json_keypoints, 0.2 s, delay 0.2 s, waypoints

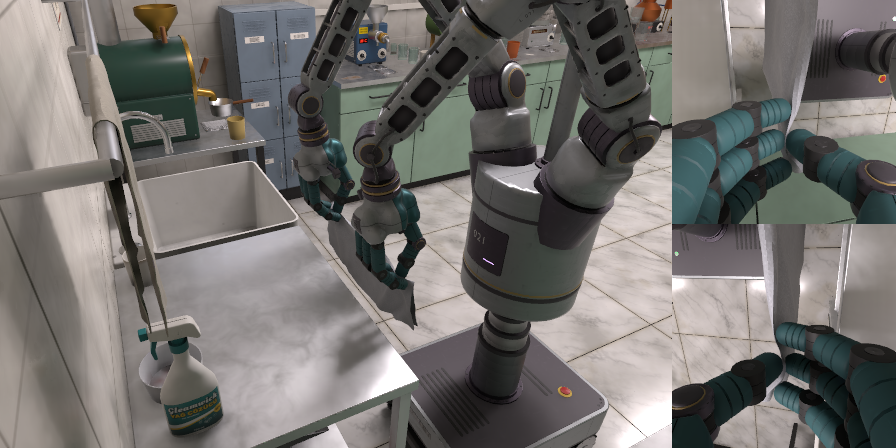R 507 -307 978, -21 0 -98, 98 1 -21, 0, tips 0 -16 232, 37 4 233, 0 12 236, -37 1 233. L 509 65 990, -20 0 -98, -98 0 20, 0, tips 0 17 231, 37 -5 233, 0 -11 235, -37 -3 232. Camera 1034 856 1695, -36 -78 -52, -91 42 0
{"right": {"points": [532.2, -306.4, 1095.7, 497.0, -307.0, 980.5, 516.5, -306.9, 976.3], "thumb": [0.0, -16.2, 231.7], "index": [36.8, 4.5, 233.3], "middle": [0.0, 11.7, 235.7], "ring": [-36.8, 0.5, 232.7]}, "left": {"points": [533.3, 64.6, 1107.2, 499.0, 65.1, 991.7, 518.6, 65.2, 987.6], "thumb": [0.0, 16.8, 230.6], "index": [36.8, -5.4, 232.8], "middle": [0.0, -10.9, 235.1], "ring": [-36.8, -3.0, 232.5]}}

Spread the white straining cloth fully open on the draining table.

{"right": {"points": [600.8, -306.0, 1085.1, 569.5, -306.9, 968.8, 589.1, -306.8, 965.3], "thumb": [0.0, -9.1, 228.7], "index": [36.9, 5.1, 233.2], "middle": [0.0, 4.4, 232.9], "ring": [-36.9, 1.0, 232.6]}, "left": {"points": [605.4, 65.8, 1096.2, 573.8, 65.7, 980.0, 593.5, 65.8, 976.3], "thumb": [0.0, 11.5, 228.0], "index": [36.9, -5.2, 233.2], "middle": [0.0, -4.1, 232.4], "ring": [-36.9, -3.1, 233.3]}}
